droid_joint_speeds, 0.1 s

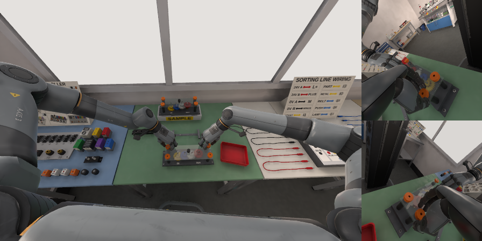R joints 54 63 -75 107 110 -57 -76, 444 -130 902, 1 0 -100, -45 89 -1, 33, tips 17 22 124, 26 71 125, 6 71 125, -13 40 66. L joints 87 58 -129 102 -19 27 67, 423 93 903, 3 0 -100, 29 96 1, 20, tips 17 -27 124, 25 -65 124, 6 -63 124, -13 -41 59. Torso joints 757. Base. Camera 125 5 1506, 62 4 -78, 6 -100 0

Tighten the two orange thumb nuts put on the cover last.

[0.34, -0.59, -0.15, -0.51, 0.01, -1.20, -1.48, 0.78, 0.000, 0.020, 0.000, -0.005, -0.020, 0.000, 0.000, -0.020, 0.000, 0.000, 0.000, 0.000, 0.13, -0.63, 0.05, -0.71, -0.43, 1.34, -0.96, 0.94, -0.008, 0.013, 0.006, 0.000, 0.000, 0.000, 0.000, 0.000, 0.000, 0.000, 0.000, 0.000, -0.004, 0.000, 0.000, 0.00]
